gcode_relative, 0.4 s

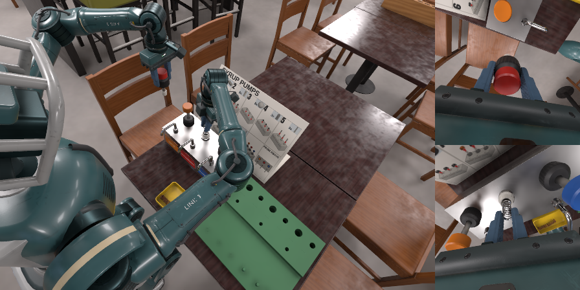R 516 -1 183, -12 3 -99, -27 -96 0, 16. L 480 183 304, 0 0 -100, -100 -10 0, 44. Base. Camera 122 -376 850, 45 35 -82, 69 -72 7

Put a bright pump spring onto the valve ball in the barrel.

T1 G91 G1 X0.1 Y-0.1 Z-3.2 A0.0 B0.0 C0.0 S9.0
T2 G91 G1 X0.0 Y0.0 Z0.0 A0.0 B0.0 C0.0 S33.8
